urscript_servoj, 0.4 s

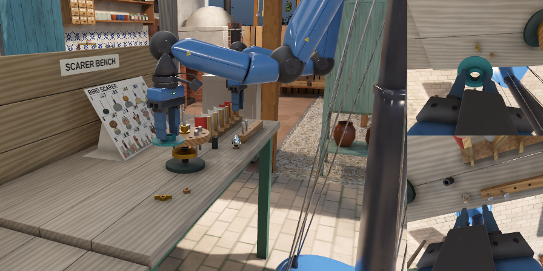R joints -1 -3 108 1 -105 16, 412 -206 162, 0 1 -100, -25 -97 -1, 35. L joints 19 20 86 0 -106 -44, 529 370 206, 0 0 -100, -42 -91 0, 40. Torso joints 839. Base. Camera 241 1270 464, 20 -94 -27, -98 -20 -2
servoj([-0.0213, -0.0582, 1.8918, 0.0096, -1.8359, 0.2812]) # right
rq_move(161) # right
servoj([0.3315, 0.3523, 1.5053, 0.0025, -1.8578, -0.7697]) # left
rq_move(147) # left
set_torso([0.839])
set_base([0.000, 0.000, 0.0000])

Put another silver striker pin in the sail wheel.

servoj([0.2228, -0.1134, 1.8873, -0.0019, -1.7727, -0.0157]) # right
rq_move(175) # left
set_base([0.000, 0.000, -0.0002])
